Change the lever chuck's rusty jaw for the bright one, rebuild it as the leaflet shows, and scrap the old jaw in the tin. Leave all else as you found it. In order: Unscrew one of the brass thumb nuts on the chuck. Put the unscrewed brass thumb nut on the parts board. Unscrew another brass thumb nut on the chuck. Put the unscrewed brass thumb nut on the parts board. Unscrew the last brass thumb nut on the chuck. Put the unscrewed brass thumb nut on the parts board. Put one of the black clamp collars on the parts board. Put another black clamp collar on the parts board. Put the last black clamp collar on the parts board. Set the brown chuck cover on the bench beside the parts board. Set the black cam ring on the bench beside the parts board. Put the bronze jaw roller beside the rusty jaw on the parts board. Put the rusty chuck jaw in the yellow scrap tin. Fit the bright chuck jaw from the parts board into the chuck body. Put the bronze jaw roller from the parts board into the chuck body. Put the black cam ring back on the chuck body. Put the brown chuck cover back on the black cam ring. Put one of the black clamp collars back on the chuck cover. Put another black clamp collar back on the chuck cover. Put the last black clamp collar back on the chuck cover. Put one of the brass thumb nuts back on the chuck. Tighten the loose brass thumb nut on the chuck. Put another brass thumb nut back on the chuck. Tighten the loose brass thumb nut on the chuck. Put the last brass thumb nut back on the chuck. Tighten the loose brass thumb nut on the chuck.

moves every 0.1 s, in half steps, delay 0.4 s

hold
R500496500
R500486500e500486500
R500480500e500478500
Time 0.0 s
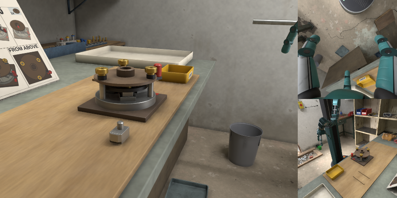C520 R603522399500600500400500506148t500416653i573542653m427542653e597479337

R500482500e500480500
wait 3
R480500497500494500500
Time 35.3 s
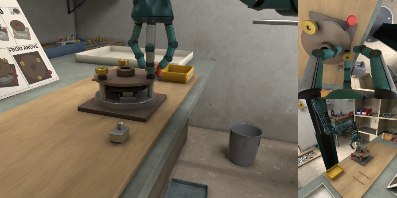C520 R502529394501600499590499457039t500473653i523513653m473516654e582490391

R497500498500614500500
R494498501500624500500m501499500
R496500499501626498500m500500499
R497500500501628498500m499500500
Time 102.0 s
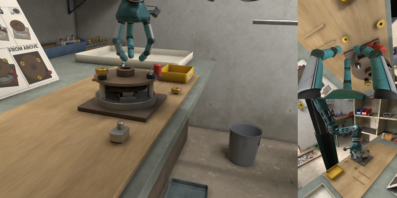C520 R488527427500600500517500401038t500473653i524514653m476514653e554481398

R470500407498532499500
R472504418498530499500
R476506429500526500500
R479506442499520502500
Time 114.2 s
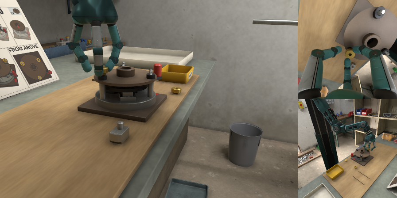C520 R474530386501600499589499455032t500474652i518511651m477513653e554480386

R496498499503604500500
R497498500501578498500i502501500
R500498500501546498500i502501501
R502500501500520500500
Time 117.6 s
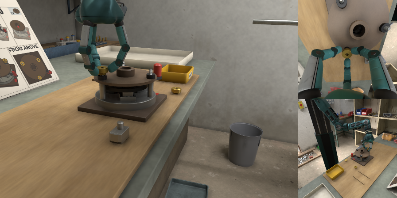C520 R474530385500600499528499404031t500474652i517510651m477513653e546475382

R476496505500460500500
R491498496500414500500i496498499
R498500493502388501500i493496498
R501500496500382503500i492496498
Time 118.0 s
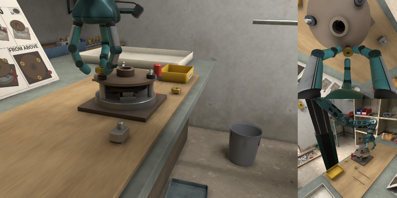C520 R472530386501600499485500401037t500474652i525514653m477513653e533464380

R498500499500380503500i491495497
R497500500500380503500i490494497
R492500497499380504500i489494497
R494500495498394503500i488493496
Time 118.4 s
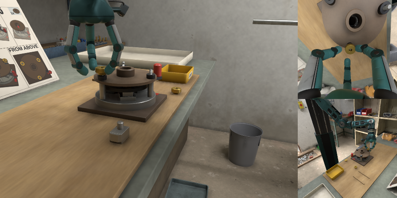C520 R471530384502600499551499414039t500474652i527516654m477513653e544474382

R505500506499464504500
R519502514499540504500i487493496
R518502509499594502500
R508500496500616500500
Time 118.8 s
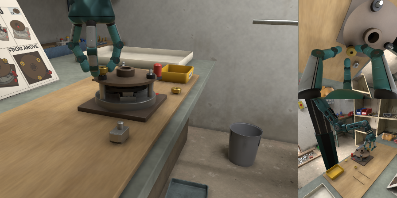C520 R472530384501600500598499481038t500474652i526515653m477513653e552480387

R499498494500626500500
R497498498502628501500i499499499
R496498499503628500500i500500499
R493496500501620498500i501501500
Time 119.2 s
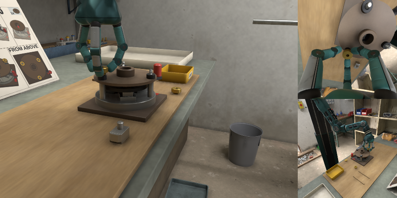C520 R474530386501600499574499433031t500474652i517510651m477513653e552479385

R481496506501578498500i502501501
R470498510501526498500i502501501
R478498506500460500500
R490498497499412502500
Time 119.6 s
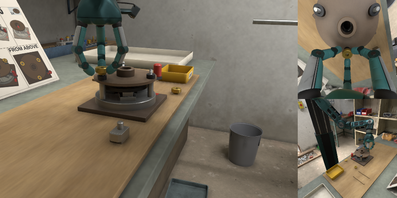C520 R474530385500600499497499400033t500474652i519511651m477513653e538469381

R499500494502388501500i493496498
R501498498502382501500i492495498
R498498499500380503500i491495497
R496498499499380504500i490494497
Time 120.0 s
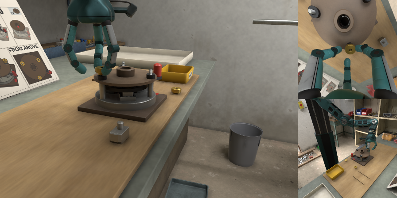C520 R470530385501600499512499401039t500474652i527516654m477513653e537468381

R492498494499382504500i489494496
R493498492499394504500i488493496
R506498502499462504500i487493496
R520498513499540502500i487492495
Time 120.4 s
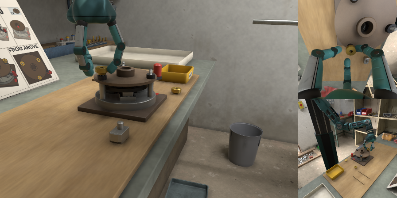C520 R471530384502600500587499450039t500474652i528516654m477513653e549478384

R521498508499594502500i488493495
R510498497500616500500
R501498496500626500500i497498499
R495498496502628501500i499499500
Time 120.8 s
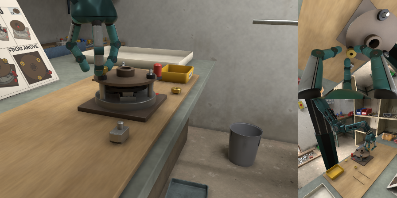C520 R473530386501600500594499467034t500474652i521512652m477513653e554481387

R494500498503628500500i500500501
R492498501501620498500i502501501
R480496507501578498500i502501501
R469496511501524498500i502501500
